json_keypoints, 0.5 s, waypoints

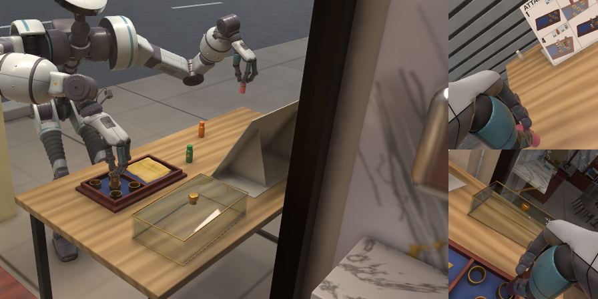R 876 -162 123, 0 0 -100, 96 29 0, 10, tips 22 43 153, 30 71 155, 6 75 154. L 448 640 179, 0 0 -100, -94 -34 0, 8, tips 22 -42 153, 30 -66 154, 6 -74 155. Camera 2057 -652 803, -72 54 -43, 57 82 7
{"right": {"points": [875.5, -162.2, 242.8, 861.8, -166.4, 122.8, 890.2, -157.6, 122.9], "thumb": [21.7, 43.1, 153.0], "index": [30.0, 71.2, 154.5], "middle": [5.8, 75.1, 154.1]}, "left": {"points": [448.0, 639.9, 298.8, 435.1, 635.6, 178.7, 461.3, 645.1, 178.8], "thumb": [21.8, -41.7, 153.1], "index": [30.1, -65.9, 154.4], "middle": [5.5, -74.0, 155.4]}}

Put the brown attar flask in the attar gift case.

{"right": {"points": [876.6, -161.9, 235.6, 867.6, -164.7, 115.6, 886.7, -158.8, 115.7], "thumb": [22.6, 53.9, 149.9], "index": [29.5, 64.9, 152.6], "middle": [6.5, 71.6, 153.2]}, "left": {"points": [448.1, 640.6, 298.2, 439.0, 637.6, 178.2, 457.9, 644.3, 178.3], "thumb": [20.1, -48.7, 151.1], "index": [29.8, -64.5, 153.3], "middle": [6.1, -67.1, 152.4]}}
